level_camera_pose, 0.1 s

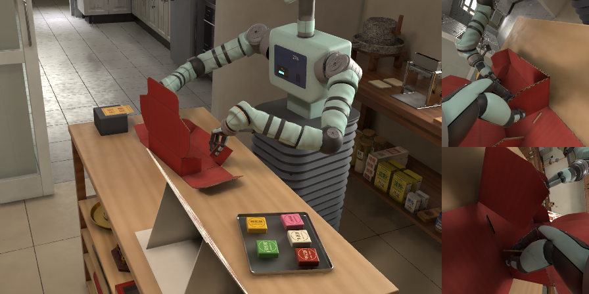R -181 857 1699, -36 90 -26, 58 -1 -82, 0, tips 13 34 104, 18 43 106, 4 44 104. L 20 815 1544, -20 97 -13, 56 0 -83, 0, tips 13 -34 104, 18 -43 105, 6 -44 104. Base. Camera 877, 2 46 89, 100 -5 0
R455714675464590474558499418000t500500500i500500500m500500500 L505704636480597487556500417000t500500500i500500500m500500500 B500500500

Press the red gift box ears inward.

R455715675465590475557500418000t508534479i497476486m500492496 L502707634483598489556500417000t505468480i497524486m498509495
